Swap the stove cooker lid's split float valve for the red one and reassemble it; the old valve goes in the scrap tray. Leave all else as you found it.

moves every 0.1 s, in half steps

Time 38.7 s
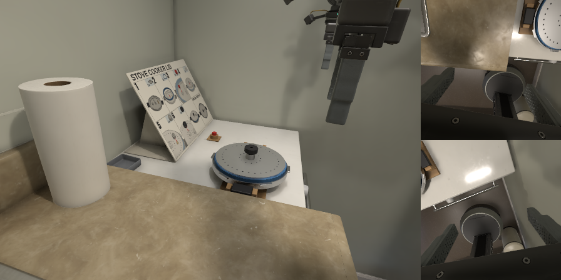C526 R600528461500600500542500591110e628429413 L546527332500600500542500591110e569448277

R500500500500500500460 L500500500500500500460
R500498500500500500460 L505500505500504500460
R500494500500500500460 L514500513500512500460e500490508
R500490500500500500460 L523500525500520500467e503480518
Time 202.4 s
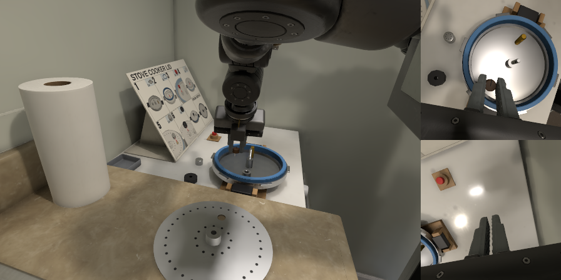C526 R537563481500600500538500593006e568464435 L520574391504590543599501489016e512491303

L430504507502462502500
L432504509502462502500
L432504507500462502500
L432504507500462500500
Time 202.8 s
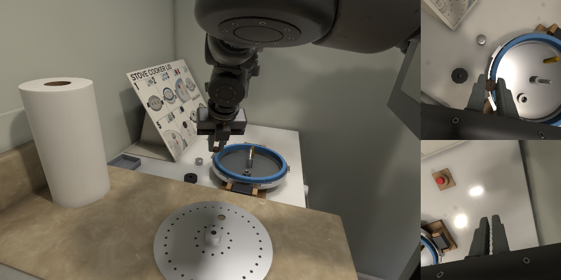C526 R537563481500600500538500593006e568464435 L506575392492590543599501515016e512492304

L429504505502462500500
L429504505502462502500
L431504505500462502500e499502523
L430502507500462502500
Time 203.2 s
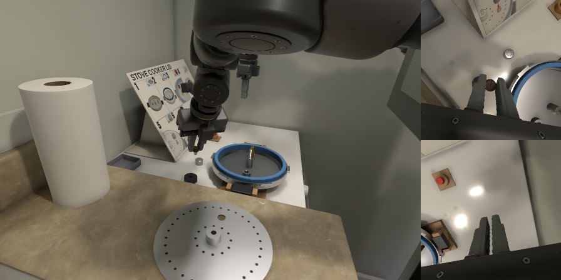C526 R537563481500600500538500593006e568464435 L492576393482589541592501540016e511493307

L432500507500462502500
L431502505502462502500
L431504505502462502500
L431506503500462502500e498506537
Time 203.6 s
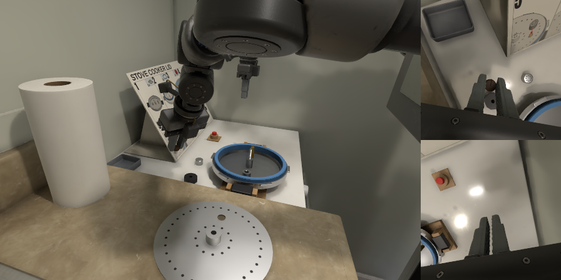C526 R537563481500600500538500593006e569465434 L479577395471589535578500562016e511495313

L431504505500462502500
L431504505500464502500
L433508505502464502500
L429506505502462502500
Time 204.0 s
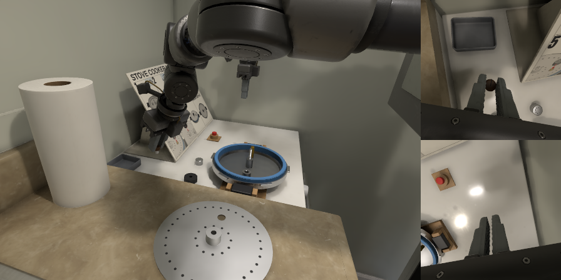C526 R537563481500600500538500593006e568464435 L465578396463589528560500580016e511497322

L426508506500464502500
L421512512500472502500
L420520518500480502500
L425526521
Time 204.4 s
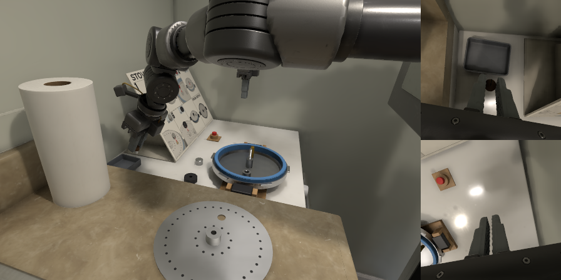C526 R537563481500600500538500593006e568464435 L450580398458588520543500590016e513502336

L434534519
L450540515e541554603
L467552509e545568592
L483552508e539568565
